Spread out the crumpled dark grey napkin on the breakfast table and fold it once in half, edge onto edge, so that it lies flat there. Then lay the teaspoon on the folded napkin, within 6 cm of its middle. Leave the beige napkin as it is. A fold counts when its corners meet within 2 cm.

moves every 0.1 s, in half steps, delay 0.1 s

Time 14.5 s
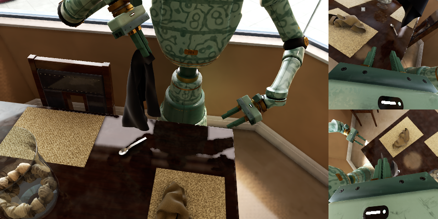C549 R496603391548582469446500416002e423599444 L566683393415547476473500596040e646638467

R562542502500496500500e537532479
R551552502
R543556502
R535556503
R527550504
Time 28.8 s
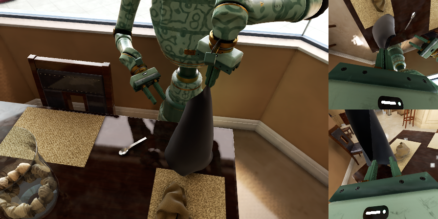C549 R501658399555531423419499442033e455655511 L536615375495600501422495562002e602566408

R528474501495510497500e565514512 L500502506504466494500
R528476501495508497500 L499504504504466494500
R525478500497508497500 L499508504504468494500
R523480499497508497500 L499510503504470494500
R520484497497506497500 L499512503504472494500
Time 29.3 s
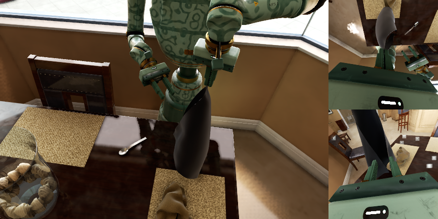C549 R509651399549527417414499449033e470658513 L535617376499600505406498534002e598563409

R518486498497504497500 L501514502503476497500
R514490497497504499500 L498514501503480497500
R510492499 L501514502503484497500
L501508502
R502498499
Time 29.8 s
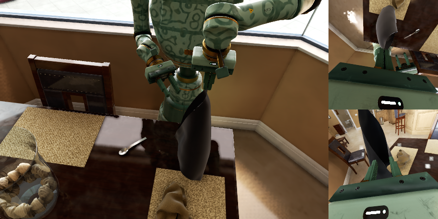C549 R512648399546525415412500452033e476658513 L535620377502600509401500516002e596564409

L500498500500498500500
hold
hold
hold
hold
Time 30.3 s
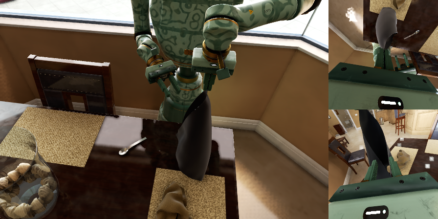C549 R513648398546525415412500452033e476658513 L535620376501600509401500515002e596564409

hold
R500498500 L500500500
hold
hold
hold
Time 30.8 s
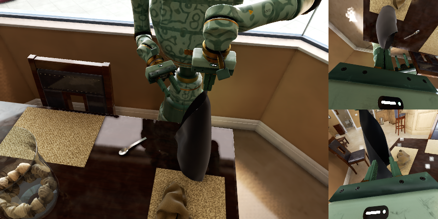C549 R513648398546525415412500452033e476658513 L535621376501600509401500515002e596564409

hold
hold
hold
hold
hold
